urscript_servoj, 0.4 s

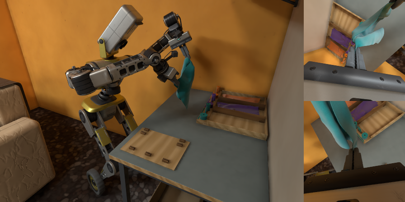R joints 102 19 -81 90 109 -58 -10, 452 107 999, 10 71 -70, 99 -14 0, 2. L joints 146 46 -105 104 104 -104 -7, 415 242 1097, 41 24 -88, -75 -45 -47, 2. Torso joints 257. Base. Camera 992 -586 1321, -65 63 -44, 70 72 -1
servoj([1.7863, 0.3357, -1.4081, 1.5677, 1.9104, -1.0174, -0.1778]) # right
rq_move(251) # right
servoj([2.5414, 0.7950, -1.8306, 1.8235, 1.8229, -1.8118, -0.1157]) # left
rq_move(250) # left
set_torso([0.257])
set_base([0.000, 0.000, 0.0000])

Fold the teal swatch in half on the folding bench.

servoj([1.8796, 0.2943, -1.4297, 1.5103, 1.9353, -1.1726, -0.2665]) # right
rq_move(255) # right
servoj([2.5310, 0.8665, -1.8201, 1.8863, 1.8359, -1.7994, -0.1686]) # left
rq_move(255) # left
set_base([0.000, 0.000, -0.0001])
